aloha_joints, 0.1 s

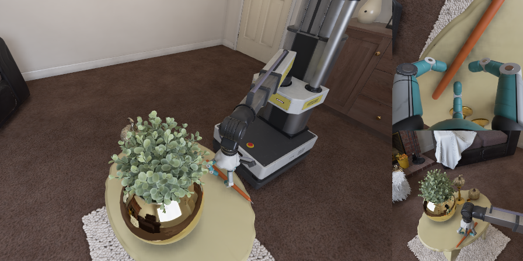R joints -25 123 140 0 -90 19, 686 300 518, 0 0 -100, 99 11 0, 46, tips 0 -31 133, 27 15 133, -27 15 133. Torso joints 284. Camera 1105 666 1198, -46 -62 -64, -83 56 5
[-0.440, 0.123, 0.140, 0.002, -1.571, 0.331, 0.32, 0.000, -0.031, 0.133, 0.027, 0.015, 0.133, -0.027, 0.015, 0.133, 0.284]

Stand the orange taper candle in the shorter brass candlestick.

[-0.440, 0.123, 0.140, 0.002, -1.571, 0.331, 0.32, 0.000, -0.031, 0.133, 0.027, 0.015, 0.132, -0.027, 0.016, 0.133, 0.268]
